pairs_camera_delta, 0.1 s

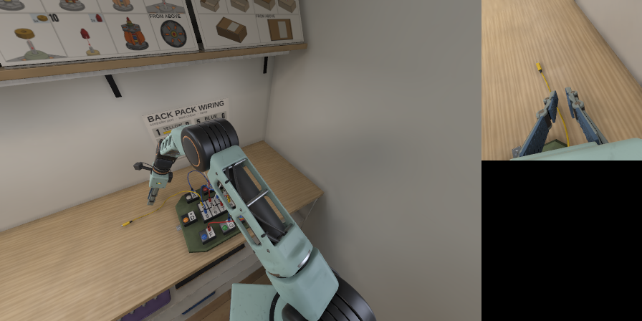R -409 174 734, -47 75 46, -33 -63 70, 21. Head 2 42. Camera 683, 0 -74 -67

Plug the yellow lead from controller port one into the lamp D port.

position x=-2 y=+2 z=-1 rotation rx=-0.2 ry=-0.8 rz=+0.2 | head pan=+0.0 tilt=-0.1
